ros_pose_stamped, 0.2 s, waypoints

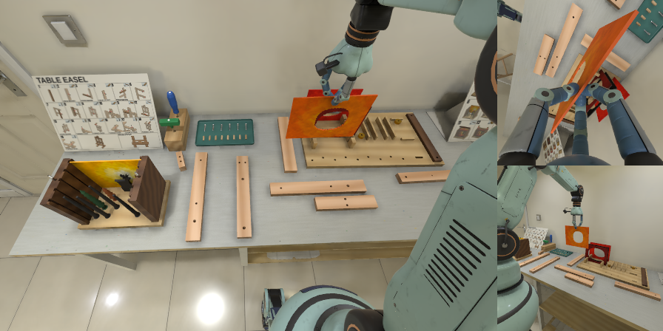R 511 6 364, 2 -1 -100, 100 7 2, 0, tips 0 -10 147, 5 4 146, -5 4 146. Base. Camera 41 213 742, 54 3 -84, 5 -100 0
pose: {position: {x: 0.5114, y: 0.0064, z: 0.3641}, orientation: {x: 0.682, y: 0.732, z: 0.004, w: 0.009}}
gripper: {position: 0.0000}
thumb: {thumb_x: 0.0000, thumb_y: -0.0102, thumb_z: 0.1465}
index: {index_x: 0.0054, index_y: 0.0042, index_z: 0.1455}
middle: {middle_x: -0.0052, middle_y: 0.0042, middle_z: 0.1456}
base: {forward: 0.0000, left: 0.0000, turn_left: 0.000}

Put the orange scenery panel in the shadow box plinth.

pose: {position: {x: 0.4936, y: 0.0390, z: 0.3717}, orientation: {x: 0.683, y: 0.730, z: 0.002, w: 0.003}}
gripper: {position: 0.0098}
thumb: {thumb_x: 0.0000, thumb_y: 0.0074, thumb_z: 0.1362}
index: {index_x: -0.0133, index_y: -0.0080, index_z: 0.1314}
middle: {middle_x: 0.0136, middle_y: -0.0082, middle_z: 0.1309}
base: {forward: 0.0006, left: 0.0004, turn_left: 0.000}
